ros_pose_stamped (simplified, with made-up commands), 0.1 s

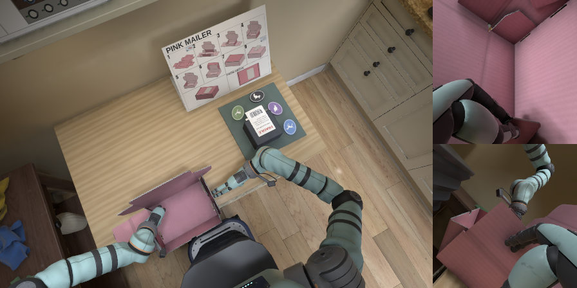R 336 -127 966, -2 47 -88, -3 88 47, 81, tips 13 -11 103, 17 89 104, 3 90 105. L 371 135 920, 17 14 -98, -64 76 0, 0, tips 13 -33 104, 14 -41 105, 5 -38 53. Base. Camera 262 -54 1940, 24 -12 -96, -45 -89 0
right_pose: {position: {x: 0.3358, y: -0.1266, z: 0.9664}, orientation: {x: 0.015, y: -0.970, z: -0.242, w: 0.006}}
right_gripper: {position: 0.0806}
right_thumb: {thumb_x: 0.0129, thumb_y: -0.0109, thumb_z: 0.1031}
right_index: {index_x: 0.0174, index_y: 0.0888, index_z: 0.1043}
right_middle: {middle_x: 0.0033, middle_y: 0.0896, middle_z: 0.1049}
left_pose: {position: {x: 0.3708, y: 0.1348, z: 0.9204}, orientation: {x: -0.341, y: 0.934, z: 0.036, w: 0.104}}
left_gripper: {position: 0.0000}
left_thumb: {thumb_x: 0.0126, thumb_y: -0.0330, thumb_z: 0.1040}
left_index: {index_x: 0.0144, index_y: -0.0414, index_z: 0.1048}
left_middle: {middle_x: 0.0053, middle_y: -0.0379, middle_z: 0.0530}
base: {forward: 0.0000, left: 0.0000, turn_left: 0.000}

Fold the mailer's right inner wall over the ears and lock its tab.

right_pose: {position: {x: 0.3377, y: -0.1207, z: 0.9668}, orientation: {x: 0.017, y: -0.971, z: -0.237, w: 0.005}}
right_thumb: {thumb_x: 0.0124, thumb_y: -0.0114, thumb_z: 0.1027}
right_index: {index_x: 0.0173, index_y: 0.0889, index_z: 0.1043}
right_middle: {middle_x: 0.0033, middle_y: 0.0907, middle_z: 0.1059}
left_pose: {position: {x: 0.3706, y: 0.1349, z: 0.9182}, orientation: {x: -0.341, y: 0.934, z: 0.037, w: 0.102}}
left_thumb: {thumb_x: 0.0190, thumb_y: -0.0702, thumb_z: 0.0798}
left_index: {index_x: 0.0230, index_y: -0.0065, index_z: 0.0773}
left_middle: {middle_x: 0.0053, middle_y: -0.0379, middle_z: 0.0529}
